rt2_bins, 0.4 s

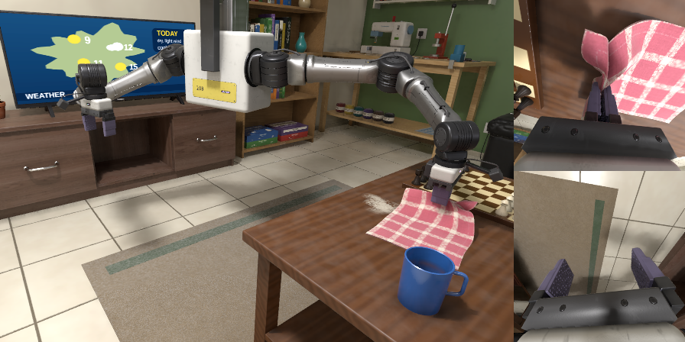R 438 -200 129, 0 0 -100, 0 -100 0, 94. L 149 810 63, -11 2 -99, 98 -17 -11, 3. Camera 1085 820 437, -79 -49 -37, -54 84 4

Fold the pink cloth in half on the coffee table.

0 128 128 128 128 128 128 0 140 125 142 130 141 128 248
